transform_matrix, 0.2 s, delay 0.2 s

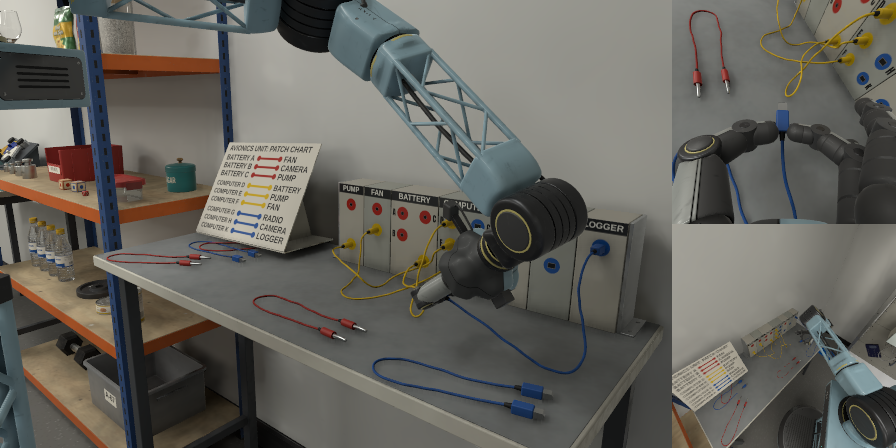R 362 -622 91, 63 45 -63, 68 -71 17, 9, tips 0 -18 158, 30 94 176, 0 14 160, -30 94 176. Base. Camera -469 -713 412, 92 31 -24, 32 -95 -1
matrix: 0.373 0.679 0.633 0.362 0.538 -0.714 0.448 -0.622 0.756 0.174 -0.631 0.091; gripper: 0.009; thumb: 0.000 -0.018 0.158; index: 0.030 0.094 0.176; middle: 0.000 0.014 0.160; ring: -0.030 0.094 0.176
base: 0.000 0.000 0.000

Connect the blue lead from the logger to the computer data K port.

matrix: 0.525 0.441 0.728 0.394 0.382 -0.886 0.262 -0.615 0.761 0.140 -0.634 0.099; gripper: 0.000; thumb: 0.000 -0.001 0.146; index: 0.030 0.093 0.177; middle: 0.000 -0.013 0.142; ring: -0.030 0.093 0.177
